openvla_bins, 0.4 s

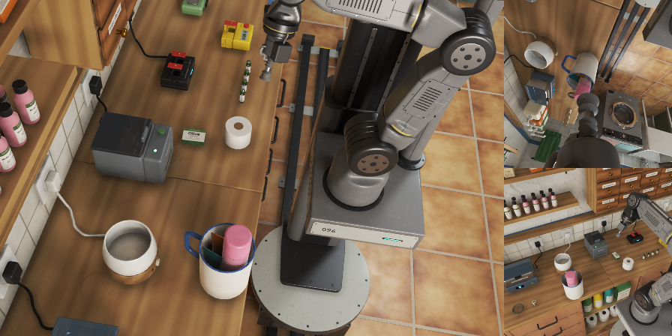R 27 -181 1107, -24 81 54, 89 -4 46, 40. Camera 1169, 9 -59 -80

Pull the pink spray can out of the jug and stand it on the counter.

121 189 114 148 106 118 255
